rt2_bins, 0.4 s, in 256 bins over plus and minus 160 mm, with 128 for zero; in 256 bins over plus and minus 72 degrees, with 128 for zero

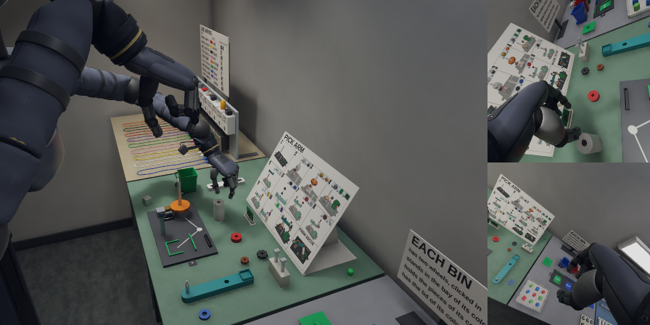R 420 -301 557, 0 0 -100, 98 19 0, 23, tips 14 21 124, 15 74 125, 6 43 74, -10 40 66, -21 39 59. L 560 153 131, 1 0 -100, -72 69 -1, 22, tips 15 -21 124, 15 -73 125, 6 -43 74, -10 -40 66, -21 -39 60. Base. Camera 426 -872 788, 17 87 -47, 98 -18 1

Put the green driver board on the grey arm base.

0 128 128 128 128 128 128 193 128 128 128 128 128 128 128 128 128 128 128 128 128 128 128 150 131 125 128 129 158 196 128 128 128 128 128 128 128 128 128 128 128 128 128 128 128 128 128 128
